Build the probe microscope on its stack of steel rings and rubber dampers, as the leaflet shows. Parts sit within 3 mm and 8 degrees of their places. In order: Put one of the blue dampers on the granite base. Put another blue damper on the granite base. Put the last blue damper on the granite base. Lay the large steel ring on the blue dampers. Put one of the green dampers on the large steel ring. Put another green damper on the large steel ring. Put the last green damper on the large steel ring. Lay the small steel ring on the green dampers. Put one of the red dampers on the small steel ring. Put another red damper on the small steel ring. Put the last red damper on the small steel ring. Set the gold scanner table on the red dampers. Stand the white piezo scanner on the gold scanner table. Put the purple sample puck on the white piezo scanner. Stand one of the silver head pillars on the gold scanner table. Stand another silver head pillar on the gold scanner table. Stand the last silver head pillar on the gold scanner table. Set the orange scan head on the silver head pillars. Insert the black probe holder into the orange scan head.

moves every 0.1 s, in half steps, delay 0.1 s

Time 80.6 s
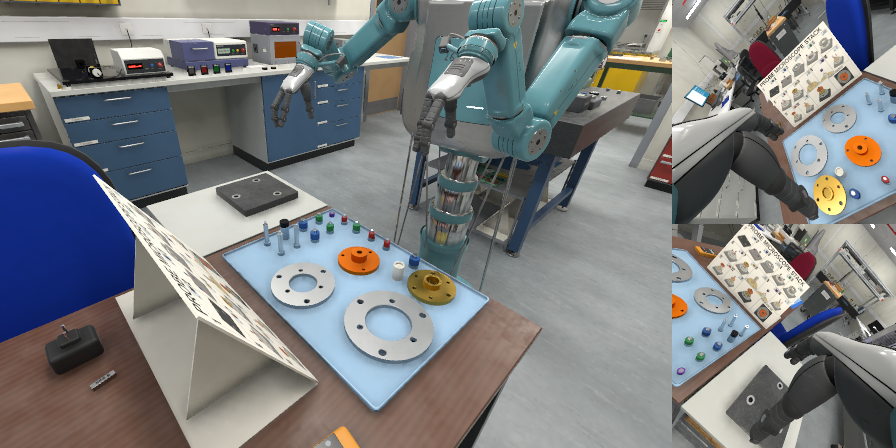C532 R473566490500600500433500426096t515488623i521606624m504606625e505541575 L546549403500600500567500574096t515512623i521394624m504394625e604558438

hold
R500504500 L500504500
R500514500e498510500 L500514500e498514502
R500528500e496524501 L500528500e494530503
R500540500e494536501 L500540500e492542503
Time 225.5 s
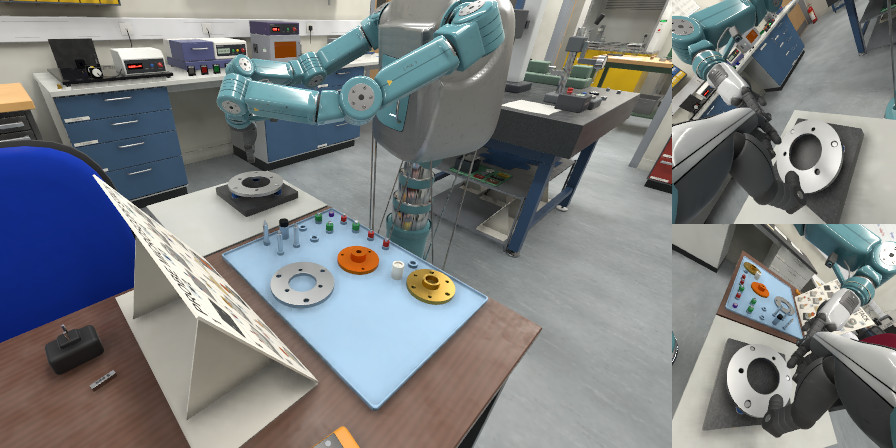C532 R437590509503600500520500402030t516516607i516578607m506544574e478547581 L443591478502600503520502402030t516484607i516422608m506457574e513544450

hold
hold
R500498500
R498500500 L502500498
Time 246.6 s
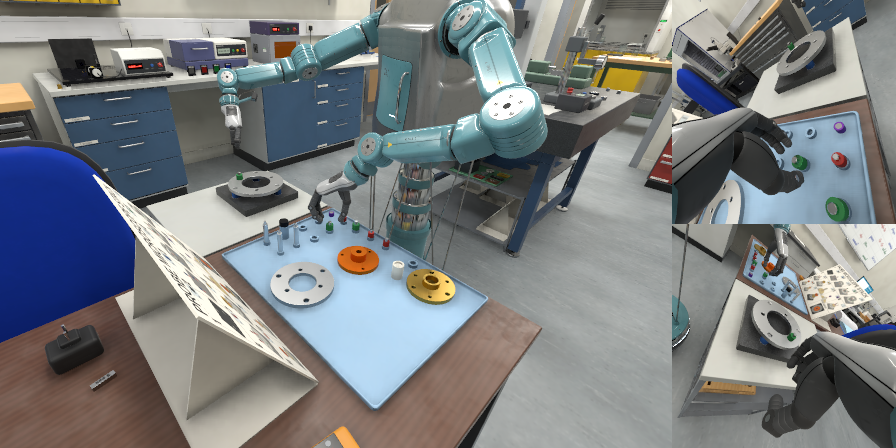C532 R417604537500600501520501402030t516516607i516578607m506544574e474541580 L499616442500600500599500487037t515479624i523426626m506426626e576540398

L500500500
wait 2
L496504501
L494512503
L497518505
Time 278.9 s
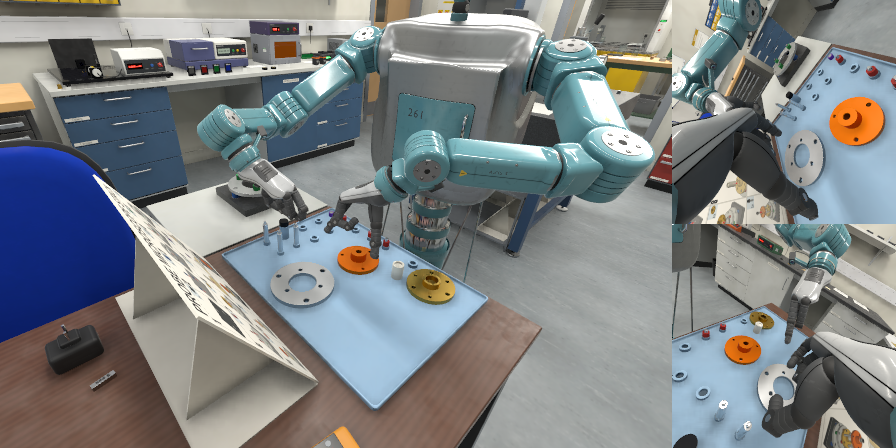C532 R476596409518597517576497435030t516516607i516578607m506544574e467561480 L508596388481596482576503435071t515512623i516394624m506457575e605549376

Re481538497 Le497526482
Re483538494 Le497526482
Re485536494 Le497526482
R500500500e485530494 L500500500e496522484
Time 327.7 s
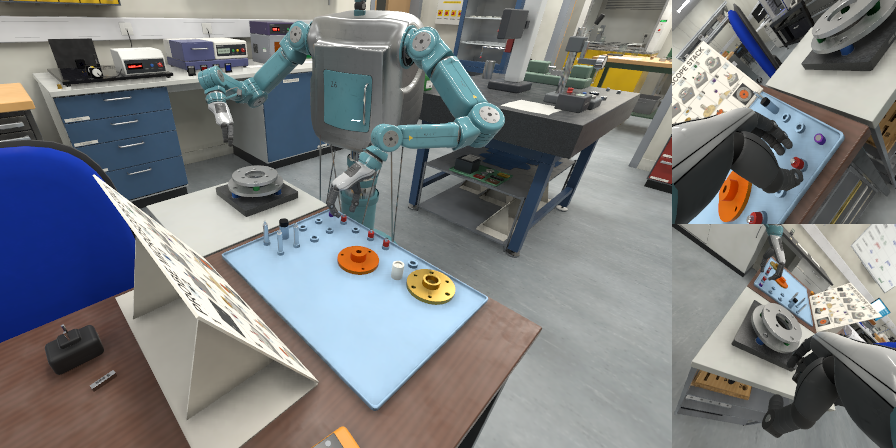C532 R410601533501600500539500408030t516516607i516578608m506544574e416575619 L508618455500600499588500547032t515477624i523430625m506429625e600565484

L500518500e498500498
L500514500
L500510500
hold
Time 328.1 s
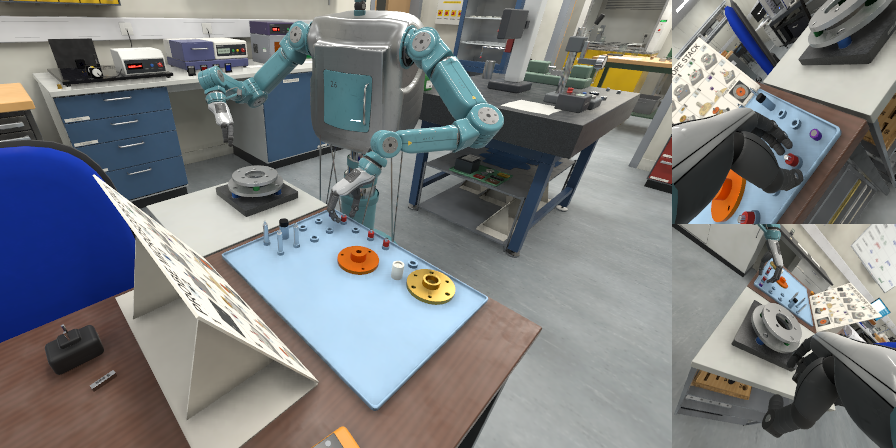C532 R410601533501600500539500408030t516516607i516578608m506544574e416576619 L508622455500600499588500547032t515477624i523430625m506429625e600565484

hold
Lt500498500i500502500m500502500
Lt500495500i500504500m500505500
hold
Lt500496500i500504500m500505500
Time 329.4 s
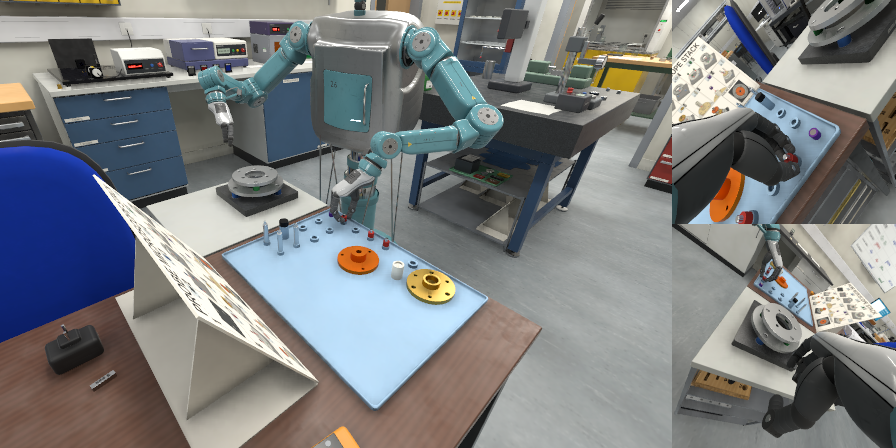C532 R410601533501600500539500408030t516516607i516578608m506544574e416576619 L508622455500600499588501547010t516467625i524440625m506442626e600566484

Lt500491497i499503498m500503497
L500500500500500498500t501484495i499504498m500505497
L500500500t501484495i499506498m500507497
hold
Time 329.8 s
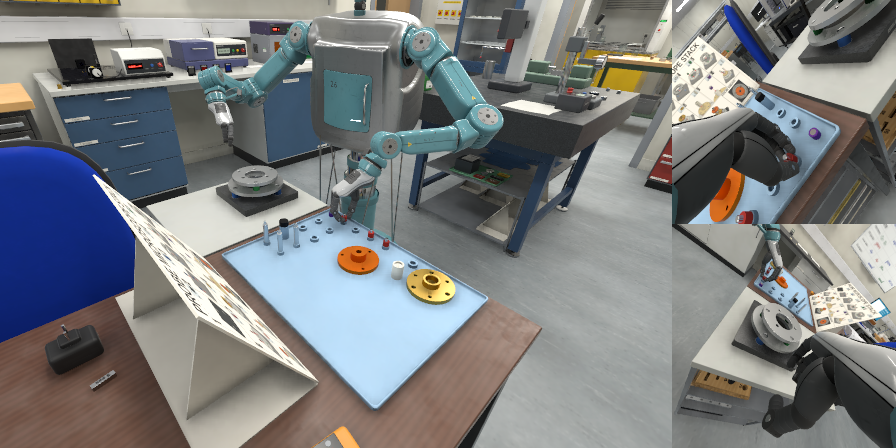C532 R410601533501600500539500408030t516516607i516578608m506544574e416576619 L508622455500600499588500547008t515465624i524441625m506443625e600566484

Li499508498
hold
hold
L500496500
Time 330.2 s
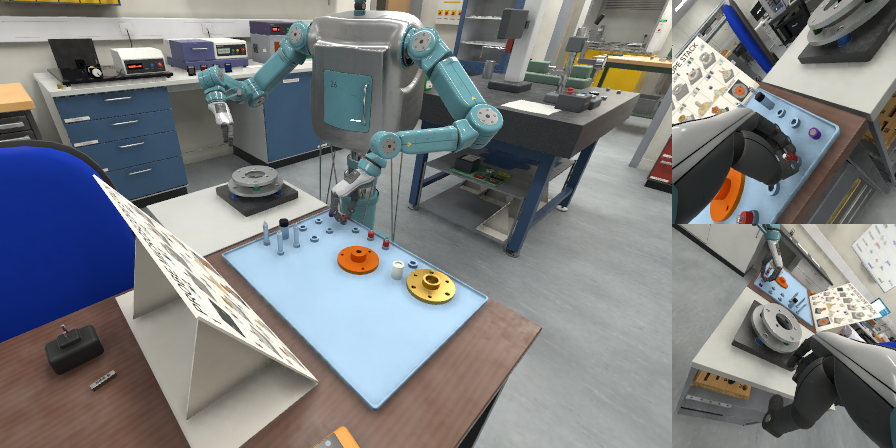C532 R410601533501600500539500408030t516516607i516578608m506544574e416576619 L508622455501600499588500547007t516464624i524442625m506443625e599566484

L500492500
L500486498
L500484498
L500480500
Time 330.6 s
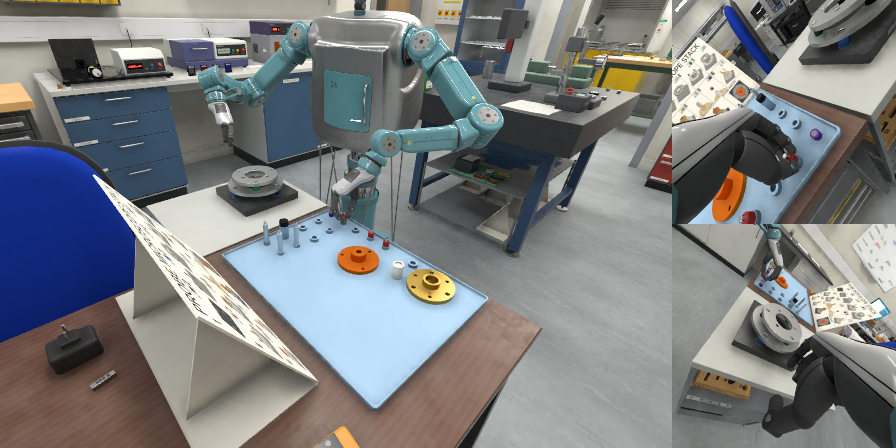C532 R410601533501600500539500408030t516516607i516578608m506544574e416576619 L508621454501600499588500547007t515464624i524442625m506443625e600565483

L500476502
L496470503
L490464503
L485456506
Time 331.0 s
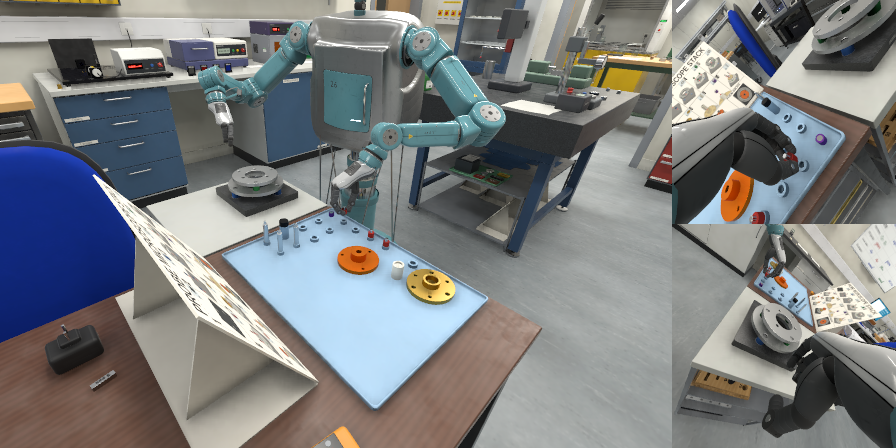C532 R410601533501600500539500408030t516516607i516578608m506544574e416576619 L508616455501600499588500547007t515464624i524442625m506443625e600564482

L479452509500502500500
L472450512500504500500
L464452516500506500500
L453458521500508500500
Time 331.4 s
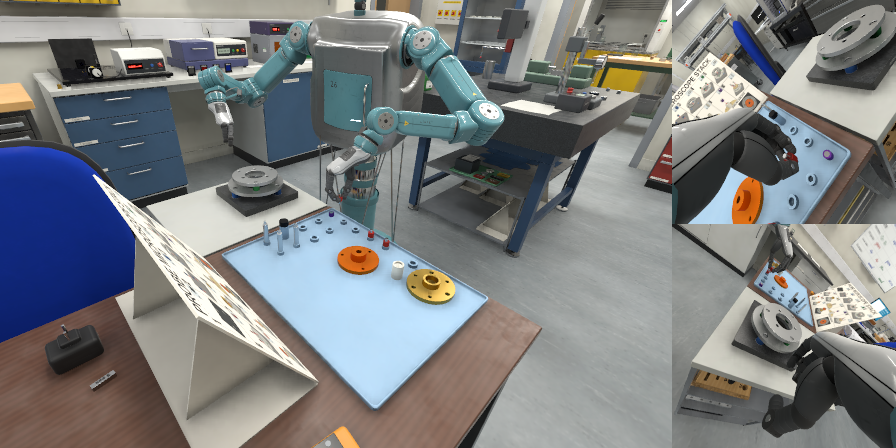C532 R410601533501600500539500408030t516516607i516578608m506544574e416576619 L504606456501600499589500546007t515464624i524442625m506443625e597562480

L443466525500510500500t502486495i498507497
L433478528500510500500
L428490529500510500500
L424498534500510502500t502489496i498506498
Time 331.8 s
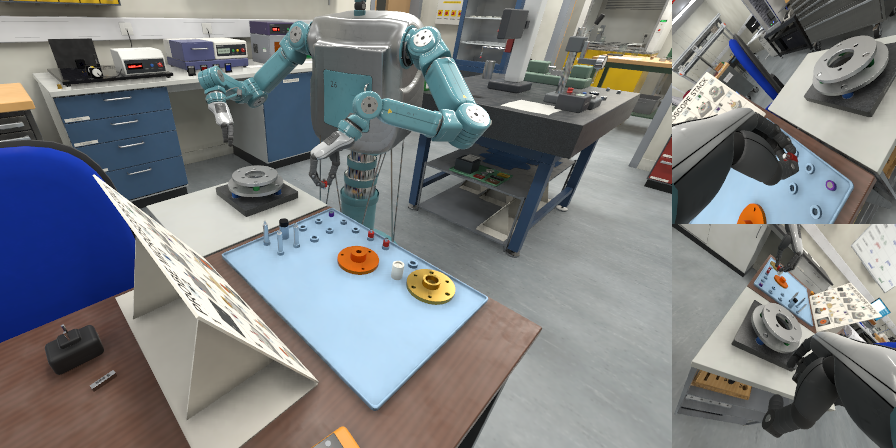C532 R410601533501600500538500408030t516516607i516578608m506544574e416575619 L492599461501600499592500540007t516464624i524442625m506443625e586564477

L422500536500510502500t502491497i499505498m500505497
L422500536500510500500m500505498
L424500534500510500500t501491497
L426500529500512500500
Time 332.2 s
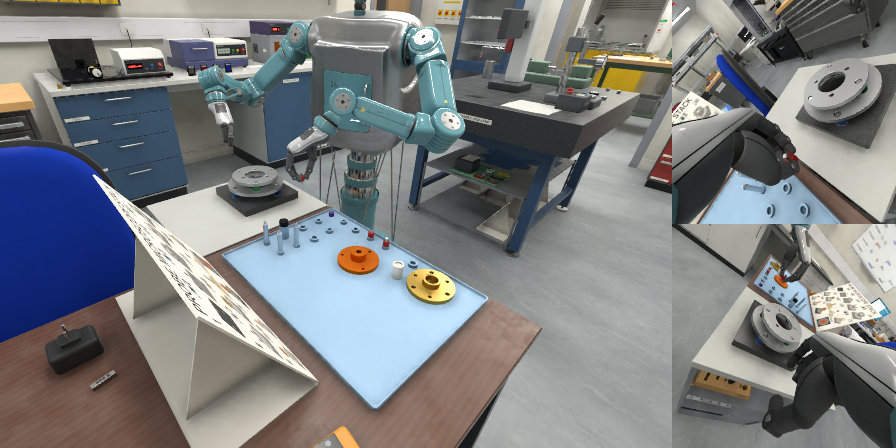C532 R410601533501600500539500408030t516516607i516578608m506544574e416575619 L476599469500600499594500533007t517465624i524441625m507443625e570568477

L426500529500512500500
L424498530500510502500t500490497
L424498532500510502500
L426500529500510502500
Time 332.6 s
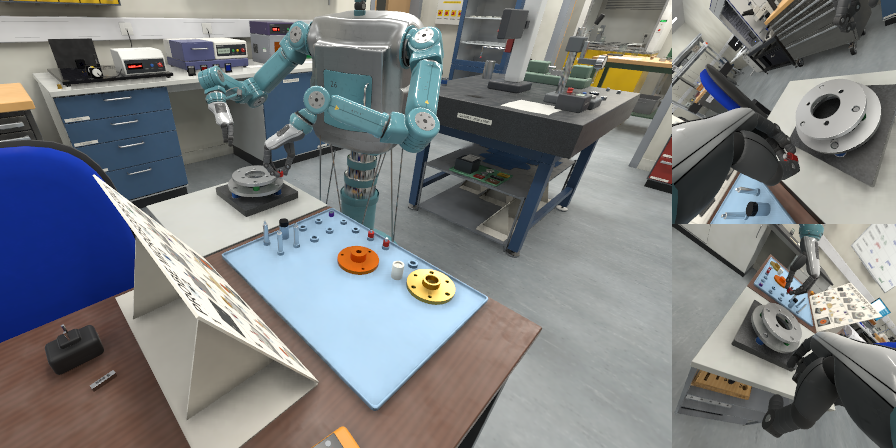C532 R410601533501600500539500408030t516516607i516578608m506544574e416575619 L460599475500600499597500526007t517465624i524441625m507443625e554568478

L429500527500508500500t501488496i498506498m499506497
L435500524500508500500t501487496i498507498
L439500523498508502500t501486496m499507497
L445506524e452486517
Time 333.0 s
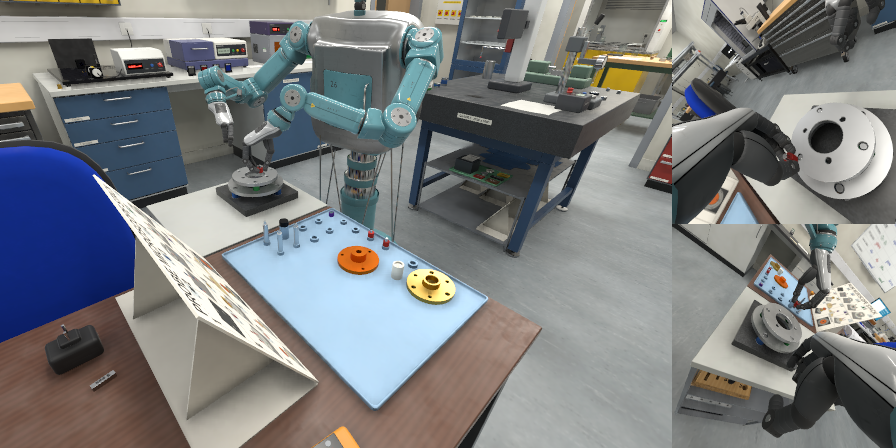C532 R410601533501600500538500408030t516516607i516578608m506544574e416575619 L445599481501600500598499519007t516465624i524441625m506443625e539566482

L451512524500502500500i499508497
L459516520
L466516515
L479510509t500491497i499505498m500504498
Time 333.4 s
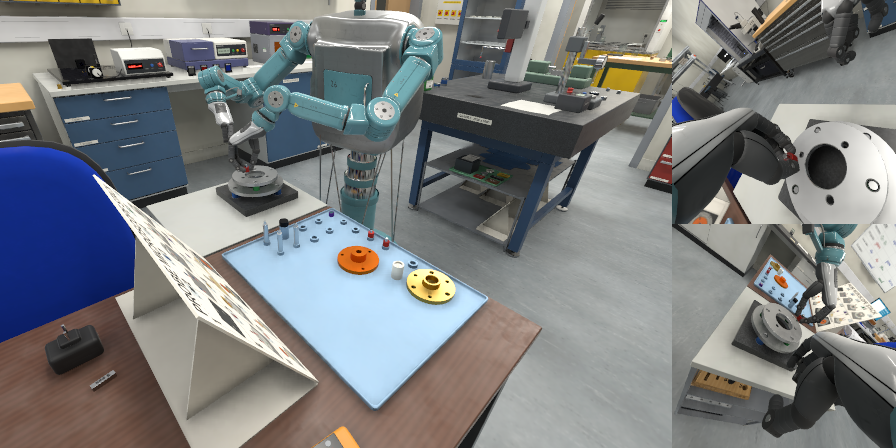C532 R410601533501600500539500408030t516516607i516578608m506544574e416575619 L435601486501600500599499517007t516464624i524442625m506443625e530564486

hold
hold
hold
L500502500
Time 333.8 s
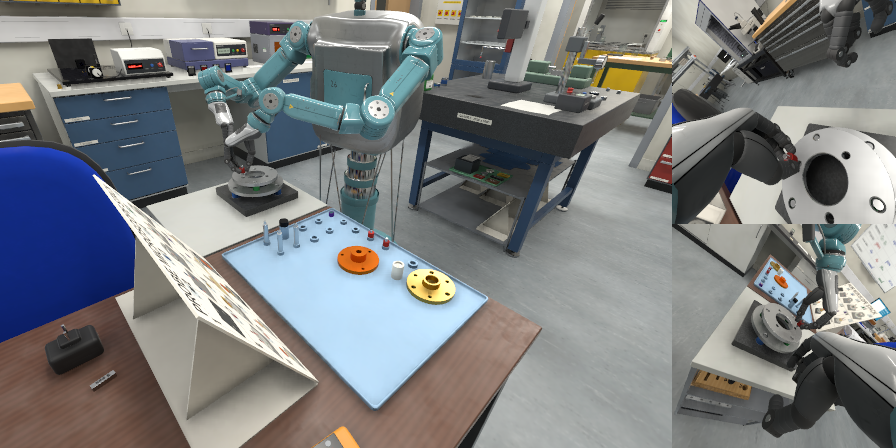C532 R410601533501600500539500408030t516516607i516578608m506544574e416575619 L432602487500600499599500517007t516465624i524441625m506443625e527563488

L500504500
L500506500
L500508500
L500510500
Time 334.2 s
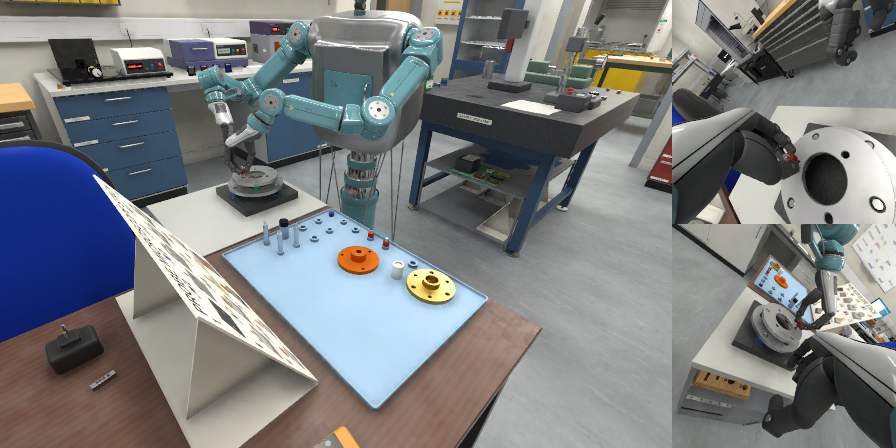C532 R410601533501600500539500408030t516516607i516578608m506544574e416575619 L432603487500600500599500517007t516465624i524441625m506443625e528564488

L500510500
L500508498
L502506498
L502504500
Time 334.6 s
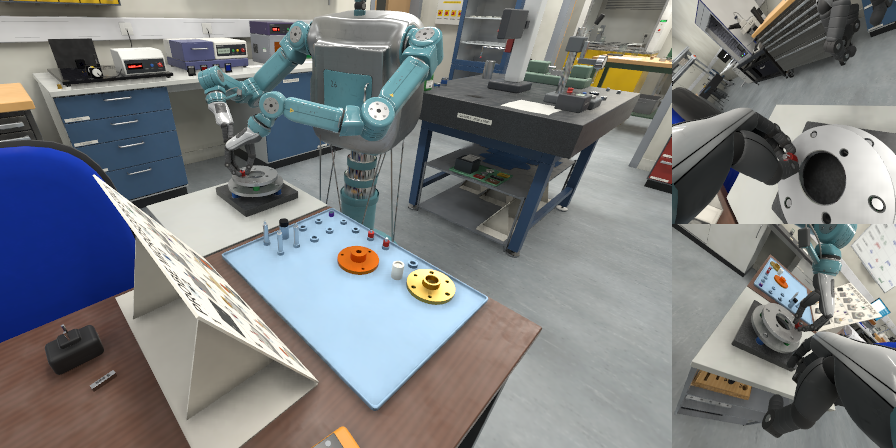C532 R410601533501600500539500408030t516516607i516578608m506544574e416575619 L432605486500600499599500517007t516465624i524441625m506443625e528564489

L502504500
L500506500
L500508500
L500508500
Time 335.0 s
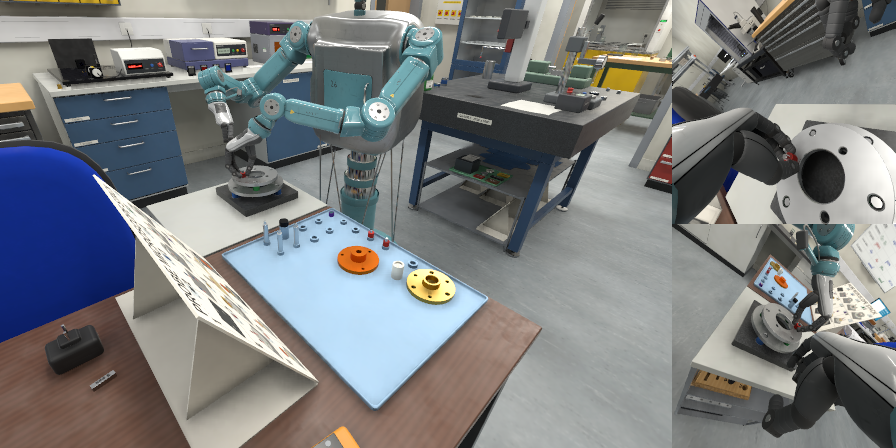C532 R410601533501600500539500408030t516516607i516578608m506544574e416575619 L432606486500600499599500517007t516465624i524441625m506443625e528565489

L500508500
L500508500
L502508500500500500500t500488496i498506498m500505498
L502500500t500486496i498507498m500506498
hold
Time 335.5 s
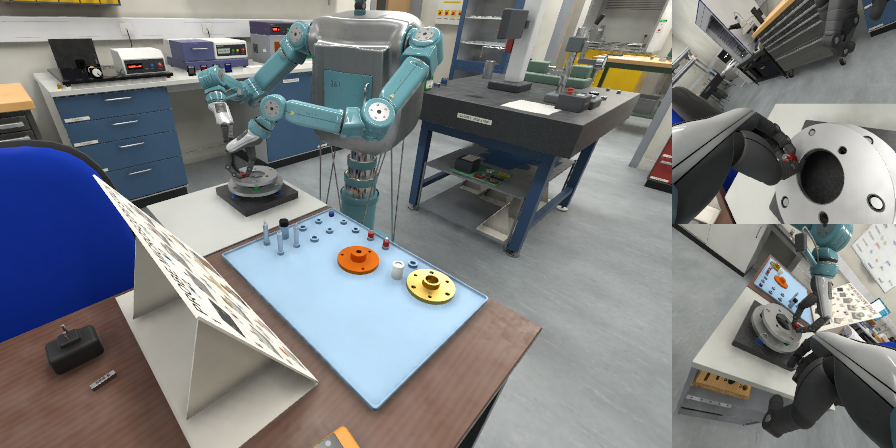C532 R410601533501600500539500408030t516516607i516578608m506544574e416575619 L432606486500600499599501517007t516465624i524442625m506443625e528565489

Lt500487496
L500502500m500506497
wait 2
Lt500494498i499504499m500503499
Lt500499500i500499500m500500501
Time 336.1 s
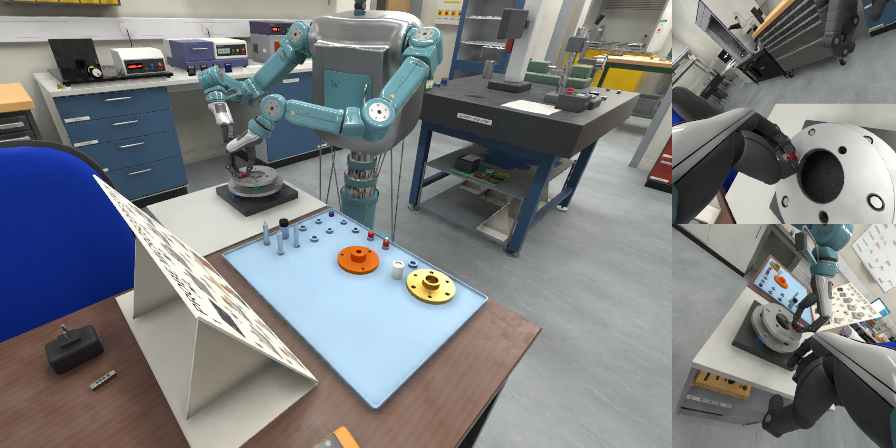C532 R410601533501600500539500408030t516516607i516578608m506544574e416575619 L432606486500600499599500517007t516464624i523441625m506443625e528565489

Lt500501500m500499500
Lt500501500i500498500m500498500
Lt500502500i500498500m500497500
Lt500503500i500497500m500497500
Lt500509500i500490500m500489500
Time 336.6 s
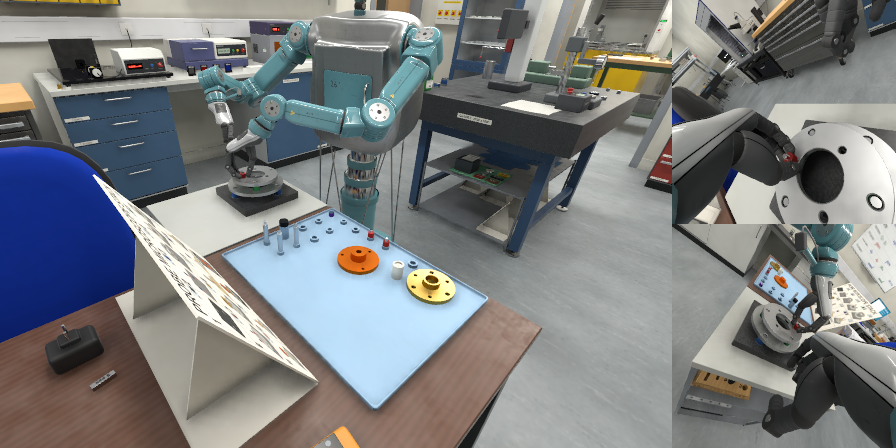C532 R410601533501600500539500408030t516516607i516578608m506544574e416575619 L432606486500600499599500517012t516467625i524439625m506441625e528565489

Lt500510500i500486500m500485500
Lt499510500i500486500m500485500
Lt499505500i500489500m500489500
hold
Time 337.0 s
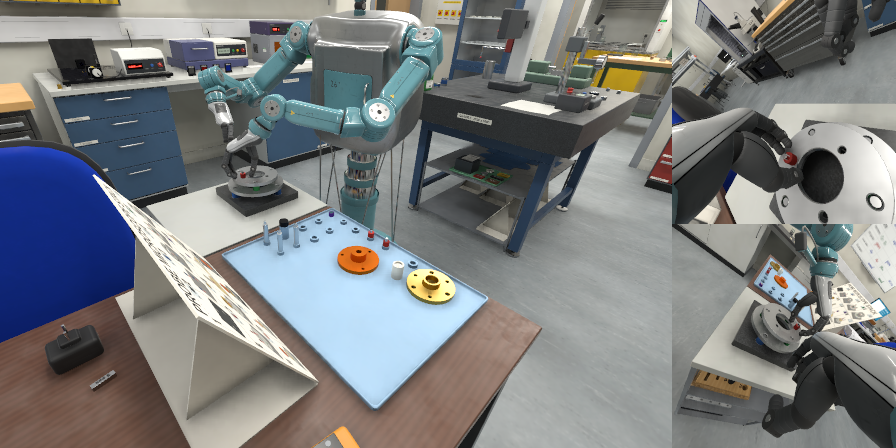C532 R410601533501600500539500408030t516516607i516578608m506544574e416575619 L432606486500600499599500517036t515477625i524426625m506426625e528565489

hold
Lt500499500i500499500m501500500
Li500501500m501502500
Li500503500m501503500
Li500504500m500504500
Li500504500m500504500
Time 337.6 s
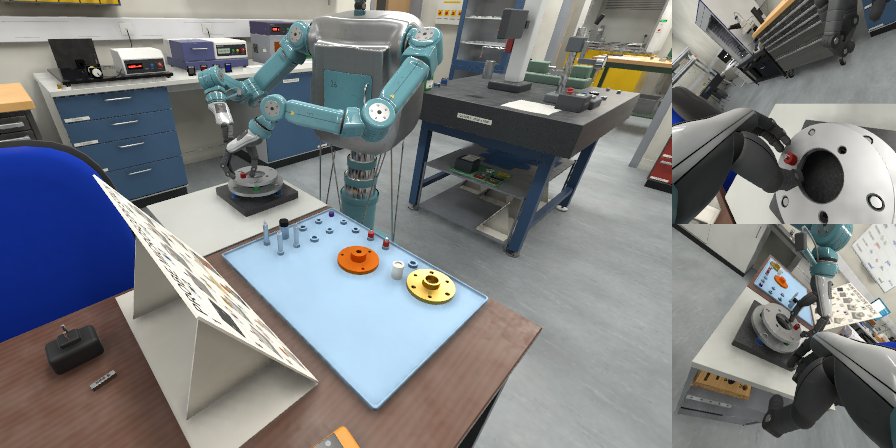C532 R410601533501600500539500408030t516516607i516578608m506544574e416575619 L432606486500600499599500517039t515477625i524422625m507424625e528565489

L502500500i500504500m499504500
L500496500
L500490500i500503500
L498482500
